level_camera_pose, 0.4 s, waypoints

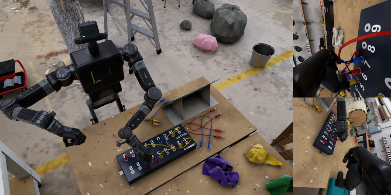R -394 1031 533, 10 91 -41, 97 0 23, 17, tips 17 24 106, 17 69 107, 6 43 74, -10 40 66, -22 39 59. L -8 1238 557, 71 69 11, -15 0 99, 19, tips 17 -24 107, 16 -73 108, 7 -44 74, -10 -40 65, -22 -39 58. Base. Camera 1365, -2 77 64, 100 3 0
R401758383510591459597500523017t500500500i500500500m500500500r500500500l500500500 L498809389571569511485500599019t500500500i500500500m500500500r500500500l500500500 B500500500

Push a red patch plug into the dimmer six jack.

Rt500501500i499500500m500500501r500500499 L497792397562578493511500599017i500503500l501500501
